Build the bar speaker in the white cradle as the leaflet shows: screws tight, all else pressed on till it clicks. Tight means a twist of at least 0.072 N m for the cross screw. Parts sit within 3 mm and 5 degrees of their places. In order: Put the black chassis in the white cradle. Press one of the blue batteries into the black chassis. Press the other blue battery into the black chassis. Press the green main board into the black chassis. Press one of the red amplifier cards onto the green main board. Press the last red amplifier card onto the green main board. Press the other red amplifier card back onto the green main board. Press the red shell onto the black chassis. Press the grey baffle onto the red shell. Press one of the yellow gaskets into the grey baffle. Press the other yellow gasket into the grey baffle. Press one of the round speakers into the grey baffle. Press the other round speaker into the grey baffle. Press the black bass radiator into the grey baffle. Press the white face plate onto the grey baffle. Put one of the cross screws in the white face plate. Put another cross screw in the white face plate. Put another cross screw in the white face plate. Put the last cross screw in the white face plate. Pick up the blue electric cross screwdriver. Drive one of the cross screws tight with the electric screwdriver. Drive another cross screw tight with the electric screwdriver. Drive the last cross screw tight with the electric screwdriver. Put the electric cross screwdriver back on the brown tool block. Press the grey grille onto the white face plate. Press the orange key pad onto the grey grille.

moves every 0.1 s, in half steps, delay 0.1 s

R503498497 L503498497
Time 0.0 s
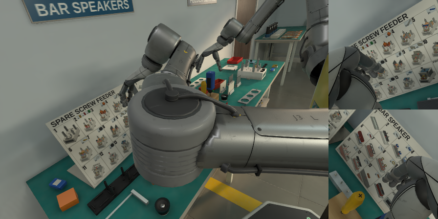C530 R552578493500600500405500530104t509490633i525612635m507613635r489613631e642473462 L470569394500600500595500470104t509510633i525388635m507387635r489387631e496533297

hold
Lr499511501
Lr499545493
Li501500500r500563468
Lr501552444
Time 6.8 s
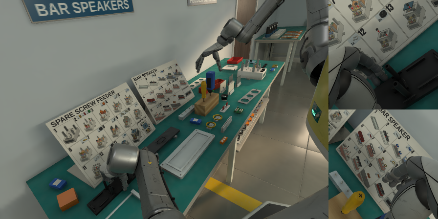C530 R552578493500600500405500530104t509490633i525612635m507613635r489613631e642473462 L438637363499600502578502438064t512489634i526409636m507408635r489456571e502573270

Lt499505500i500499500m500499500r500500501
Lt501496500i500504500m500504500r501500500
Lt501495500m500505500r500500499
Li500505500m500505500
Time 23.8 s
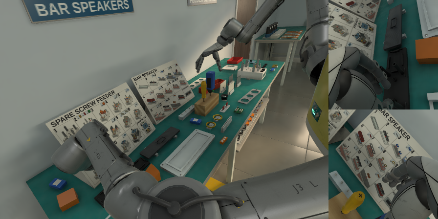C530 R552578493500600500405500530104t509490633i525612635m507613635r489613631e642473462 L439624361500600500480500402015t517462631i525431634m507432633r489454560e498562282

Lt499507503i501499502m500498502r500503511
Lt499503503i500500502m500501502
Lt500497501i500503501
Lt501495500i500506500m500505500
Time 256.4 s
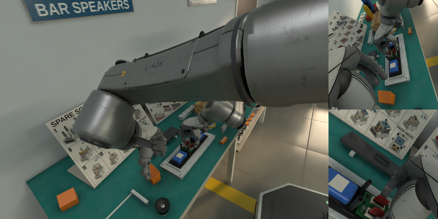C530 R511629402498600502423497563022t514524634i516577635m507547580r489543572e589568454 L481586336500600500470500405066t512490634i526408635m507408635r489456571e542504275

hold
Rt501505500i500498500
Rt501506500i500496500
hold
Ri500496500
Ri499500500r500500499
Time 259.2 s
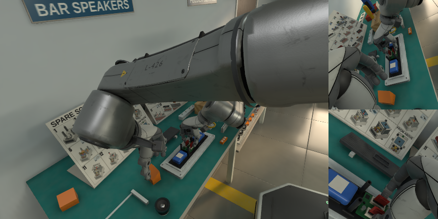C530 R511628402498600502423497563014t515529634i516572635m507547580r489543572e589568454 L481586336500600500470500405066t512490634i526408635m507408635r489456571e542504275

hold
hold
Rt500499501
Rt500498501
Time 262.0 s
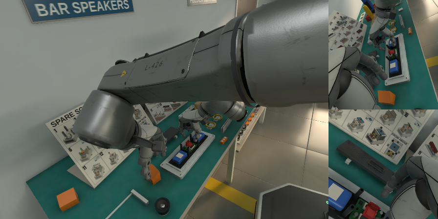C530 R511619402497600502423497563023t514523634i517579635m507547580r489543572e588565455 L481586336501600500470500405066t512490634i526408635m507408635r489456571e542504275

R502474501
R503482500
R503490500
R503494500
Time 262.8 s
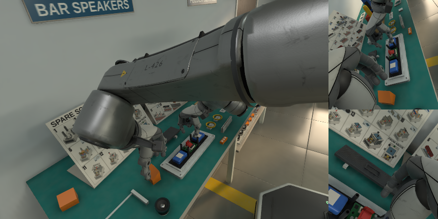C530 R511615402498600502422497562023t514523634i517579635m507547580r489543572e587562456 L481586336501600500470500405066t512490634i526408635m507408635r489456571e541504275

R503500503500490500500
R503500503500488500500
R503498503499484502500
R504500501497480500500
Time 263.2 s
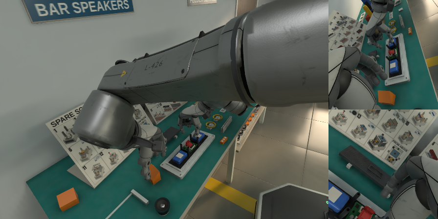C530 R511615402497600502416497553023t514523634i517579635m507547580r489543572e588562459 L481586336500600500470500405066t512490634i526408635m507408635r489456571e541504275

R503500500497478500500
R502500501500476500500i500499500
R504498501500474500500e503488524
R504498501497474500500e503488527
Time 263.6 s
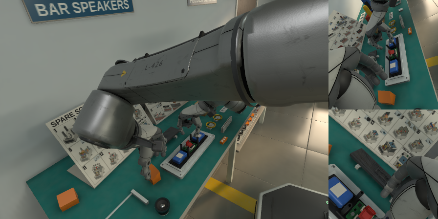C530 R511616402497600501408497539023t514523634i517578635m507547580r489543572e589560464 L481586336501600500470500405066t512490634i526408635m507408635r489456571e542504275

R503500503497474500500
R503500503497474500500t500501500
R503500500497474500500
R502500501498476499500
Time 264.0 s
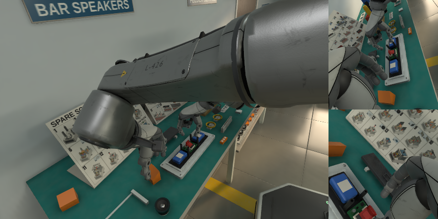C530 R511616402497600499402498520023t514524634i517578635m507547580r489543572e590559470 L481586336500600500470500405066t512490634i526408635m507408635r489456571e542504275

R502500501498476499500
R503500500497474500500i500499500
R503500503497474500500
R503500503497476500500
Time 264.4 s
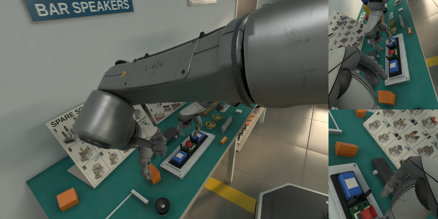C530 R511617402498600498400498499022t514524634i517577635m507547580r489543572e592558474 L481586336500600500470500405066t512490634i526408635m507408635r489456571e542504275

R503498503497476500500e502486515
R503500500497474500500t500501500e502482515
R503498500497474500500t500504499i500496499m500500499r500500499
R503500503497474500500t500501500i499499500m499500500r499500500
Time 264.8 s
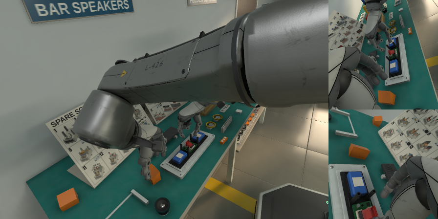C530 R511617402499600496402498483020t514525634i517576635m507547580r489543571e593555478 L481586336500600500470500405066t512490634i526408635m507408635r489456571e542504275

R503500503497474500500r499500500
R502500501498476499500m500500501r500500501
R502500501498476499500r501500500
R502498501497474500500
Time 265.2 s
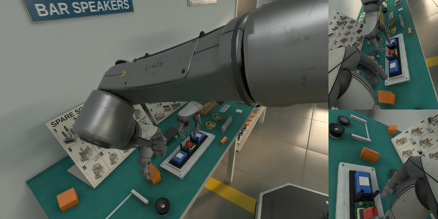C530 R511617402500600496407499464020t514525634i516576635m507547580r489543572e593551480 L481586336500600500470500405066t512490634i526408635m507408635r489456571e542504275

R502498501499474502500
R503500503499474502500t500501500i500499500
R504500501497474500500
R502498501498476499500
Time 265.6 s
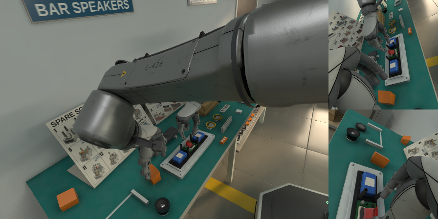C530 R511618402501600494416498446020t514526634i516576635m507547580r490543571e592547481 L481586336500600500470500405066t512490634i526408635m507408635r489456571e542504275

R502500501498476499500
R503500500498474499500t500501500e485464487
R503500500498474499500t500499500e485466484
R502500501500476500500t500499500e488476484
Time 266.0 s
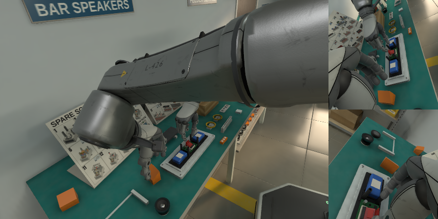C530 R511618402503600494428498431019t515526634i516576635m507547580r490543571e590540479 L481586335500600500470500405066t512490634i526408635m507408635r489456571e542504275

R504502501500480500500t500499500e489490485
R504508501498484499500e492502485
R504518498498490499500t500501500e495514485
R503526500e498522485
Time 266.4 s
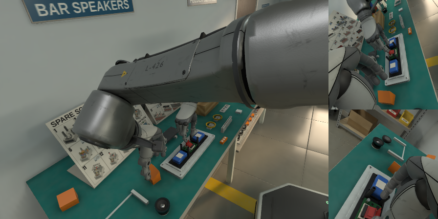C530 R511621402504600494437497423020t514526634i516576635m507547580r490543571e588539477 L481586336500600500470500405066t512490634i526408635m507408635r489456571e542504275

R504526501e499522489
R504518501
R504510501
hold
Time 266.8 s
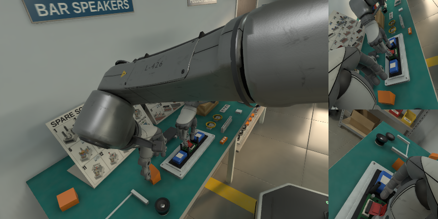C530 R511625402504600494437498423019t515526634i516576635m507547580r490543571e589543476 L481586336500600500470500405066t512490634i526408635m507408635r489456571e542504275

hold
hold
R504500498502500501500t500502500i500498500
R503502497t501506499i501494499m500500499r500500499
R503504497503498500500t500501500i500497500m499500500r499500500
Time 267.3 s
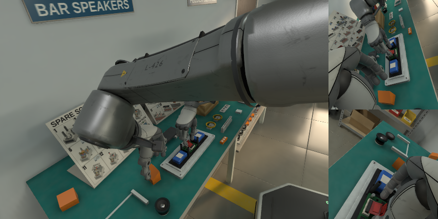C530 R511626402504600494437498423017t515527634i516575635m507547580r490543571e588543476 L481586336500600500470500405066t512490634i526408635m507408635r489456571e542504275

R504506498t500505499i500494499m500500499r500500499
R504506498t500498500i500501500m500500501r500500501
R503508500
R503506500m500500501
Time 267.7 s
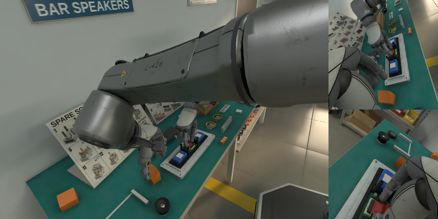C530 R511628401504600495437499422013t515530634i517571635m507547580r489543571e588544474 L481586335500600500470500405066t512490634i526408635m507408635r489456571e542504275

R504504501
hold
hold
hold
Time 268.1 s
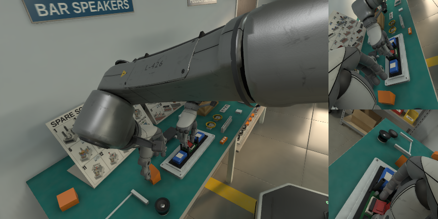C530 R511629401504600495437499422015t515528634i517573635m507547581r489543572e588544474 L481586336500600500470500405066t512490634i526408635m507408635r489456571e542504275

R503498500
R500500500
hold
hold
Rt500500501
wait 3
Rt500502500
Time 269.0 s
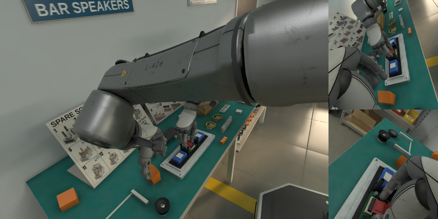C530 R511629401504600495437499422015t515529635i517573635m507547581r489543572e588545474 L481586336500600500470500405066t512490634i526408635m507408635r489456571e542504275

Rt501506500i499497501
hold
Rt501506500i500496500
Rt500502499i500496499
Rt501506498i501494498m500500498r500500498
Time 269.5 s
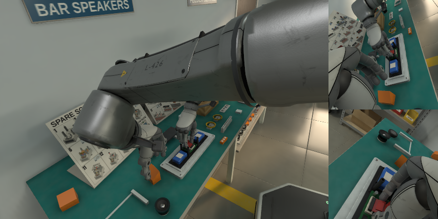C530 R511629401504600495437499422010t515532635i516570636m507547580r489543572e588545474 L481586336500600500470500405066t512490634i526408635m507408635r489456571e542504275

Rm500500497r500500497
Rm500500496r500500497
Rm500500496r500500497
Rr500501497
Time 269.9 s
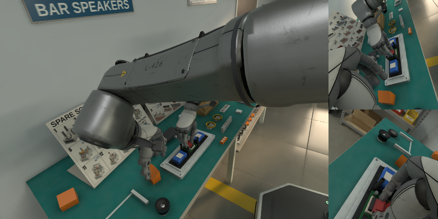C530 R511629401504600495437499422009t516533634i517569635m507547576r489544568e588545474 L481586336500600500470500405066t512490634i526408635m507408635r489456571e542504275

Rm500500498
hold
hold
R506496500
R506492500
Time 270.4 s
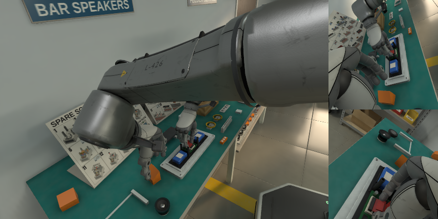C530 R511629401504600495437499422009t516533634i517569635m507547574r489544566e588545474 L481586336500600500470500405066t512490634i526408635m507408635r489456571e542504275

R504490498
R505488497
R507488498
R507488498
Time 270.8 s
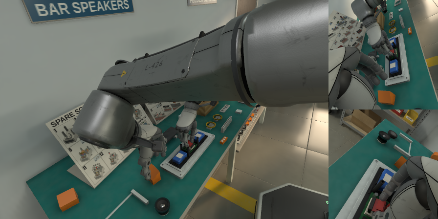C530 R511627401504600495437499422009t516533634i517569635m507547574r489544566e588543475 L481586335500600500470500405066t512490634i526408635m507408635r489456571e542504275

R506488500
R506488500
R506488500
R506488500
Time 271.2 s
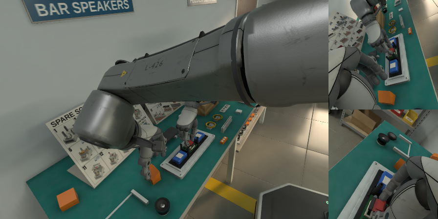C530 R512625401504600495437499422009t516533634i517569635m507547574r489544566e588542475 L481586336500600500470500405066t512490634i526408635m507408635r489456571e542504275

R504488498
R504490498
hold
hold
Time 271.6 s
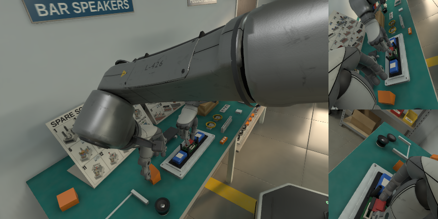C530 R512623400504600495437499422009t516533634i517569635m507547574r489544566e588541476 L481586336500600500470500405066t512490634i526408635m507408635r489456571e542504275

hold
R503490500
R506484500
R506480500502500501500
R506480500503500503500e496484499
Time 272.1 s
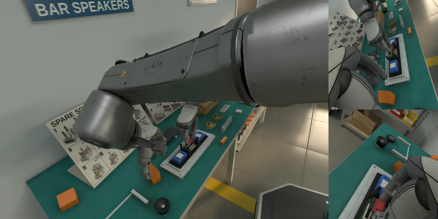C530 R512621400504600495437499422009t516533634i517569635m507547574r489544566e588539476 L481586336501600500470500405066t512490634i526408635m507408635r489456571e542504275

R506486500506500508500e496484499
R506492500509500514500e499490502
R507496498511500515500
R508498497511500515500
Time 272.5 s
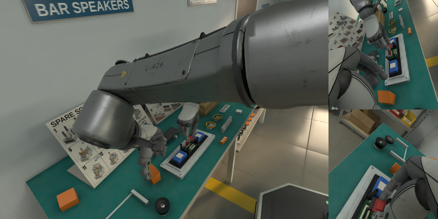C530 R512619400497600501437499422009t516533634i517569635m507547574r489544566e588537478 L481586335501600500470500405066t512490634i526408635m507408635r489456571e542505275

R507498495511500515500
R507498498511500515500
R507498498511500515500
R507498498511500515500
